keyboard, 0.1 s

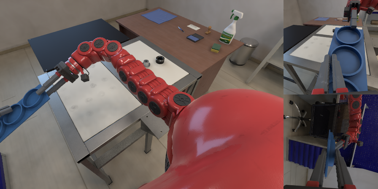R -376 408 341, -68 32 -66, -21 -95 -24, 20. L -506 439 287, 50 33 80, 85 -5 -52, 5. Camera 666, 0 77 64, 100 0 0

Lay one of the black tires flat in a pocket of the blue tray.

R> a1 w1 z40 L> x5
